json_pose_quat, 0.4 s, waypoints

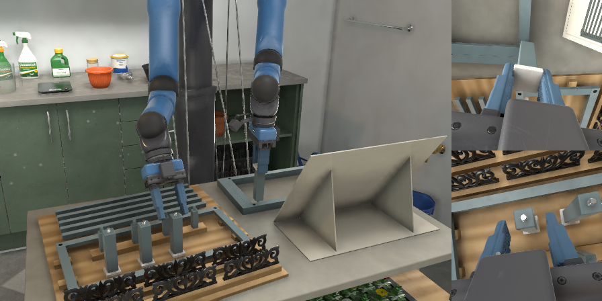R 573 -436 967, 61 -6 -79, -9 -100 0, 48. L 511 -133 998, 0 -1 -100, 95 -31 0, 33. Base. Camera 1412 -826 1492, -78 50 -37, 53 85 2
{"right": {"position": [0.573, -0.436, 0.967], "rotation": [0.015, 0.945, -0.043, 0.324], "gripper": 0.048}, "left": {"position": [0.511, -0.133, 0.998], "rotation": [0.005, 0.811, 0.585, -0.005], "gripper": 0.033}, "base": [0.000, 0.000, 0.000]}

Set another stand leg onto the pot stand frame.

{"right": {"position": [0.578, -0.436, 0.958]}, "left": {"position": [0.508, -0.136, 0.996], "rotation": [0.006, 0.811, 0.585, -0.003], "gripper": 0.000}}
